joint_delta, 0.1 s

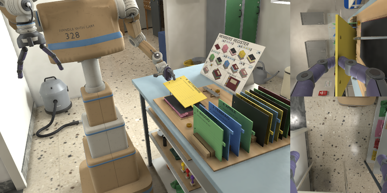R joints 126 7 -126 61 -84 45 44, 469 -217 393, 0 0 -100, 0 100 0, 126, tips 0 -74 146, 0 74 147. L joints -43 12 26 91 -22 43 12, 260 428 119, 100 -9 0, 0 -1 -100, 0, tips 0 6 145, 0 -7 147. Torso joints 653. Base. Camera 1411 -99 679, -85 25 -46, 33 94 -10

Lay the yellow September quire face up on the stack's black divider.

L515559488452470539514500t500473483i500544464 B500500500
